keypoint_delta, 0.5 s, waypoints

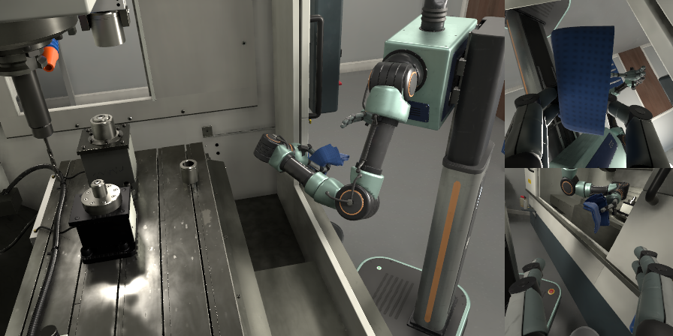R 376 836 1564, -51 17 -84, -83 -35 43, 126, tips 0 -75 146, 12 74 147, -12 74 147. L 186 793 1294, 75 50 44, -24 -41 88, 22, tips 0 11 140, 12 -29 145, -12 -28 146. Camera 1693, -3 53 85, 100 5 0

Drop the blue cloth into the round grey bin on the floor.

R491511473496452489495490510 L574565537497462521507437552t500484494i500518495m500521494
